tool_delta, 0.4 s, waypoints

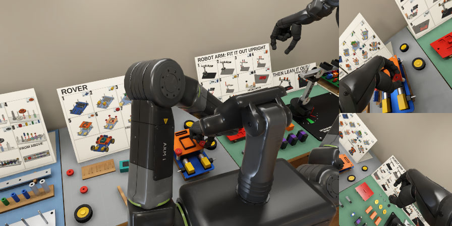R 387 349 768, 0 100 0, -67 0 74, 17, tips 15 24 124, 15 69 126, 7 44 74, -10 40 66, -21 40 59. L 130 655 610, 0 100 0, 50 0 -86, 18, tips 15 -30 124, 24 -62 125, 6 -64 126, -10 -40 62, -21 -39 55. Base. Camera 758, 0 64 77, 100 0 0

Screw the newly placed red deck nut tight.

R500500500500500500501t500500501i500499500m500500500r500500500l500500501 L500500501500500527485t501492498i499504499m500505498r500499497l500499498 B500500500
